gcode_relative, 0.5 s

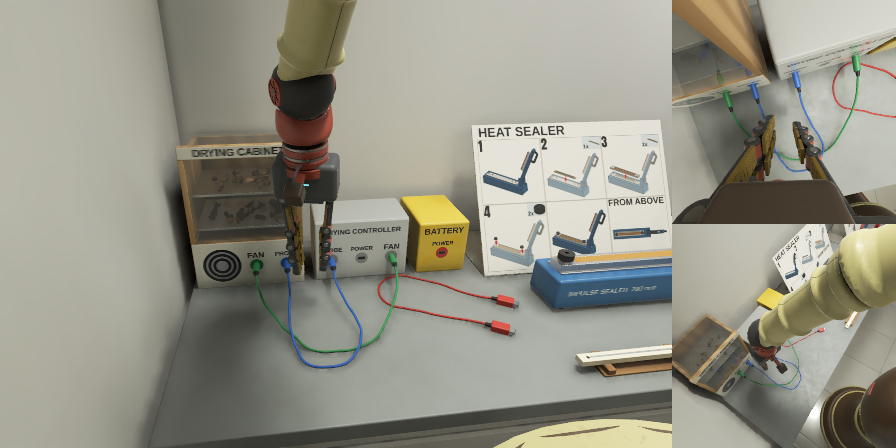R 601 156 105, 14 -3 -99, -24 -97 -1, 28. Base. Camera -5 203 461, 89 -13 -44, -14 -99 0

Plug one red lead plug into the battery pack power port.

G91 G1 X-21.7 Y-62.0 Z3.4 A0.1 B0.8 C-15.7 S28.1
